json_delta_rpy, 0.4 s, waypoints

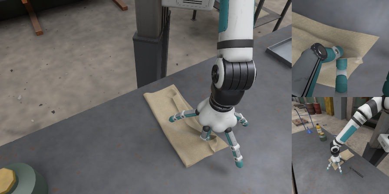R 222 -560 29, 0 0 -100, 19 -98 0, 73, tips 0 -6 145, 111 -36 130, 69 95 130, -4 9 146, -111 -36 130. Camera 144 -914 587, -20 61 -76, 96 28 -3

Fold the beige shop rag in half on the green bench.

{"arm": {"position": {"x": 0.5, "y": 7.8, "z": 16.0}, "rotation": {"roll": -0.3, "pitch": -0.1, "yaw": -14.7}, "grip": 0.37, "thumb": {"thumb_x": 0.0, "thumb_y": 5.2, "thumb_z": -3.0}, "index": {"index_x": 0.0, "index_y": -0.7, "index_z": -0.1}, "middle": {"middle_x": 0.1, "middle_y": 0.2, "middle_z": -0.2}, "ring": {"ring_x": 1.5, "ring_y": -5.1, "ring_z": -2.7}, "little": {"little_x": 0.0, "little_y": -0.8, "little_z": -0.1}}}
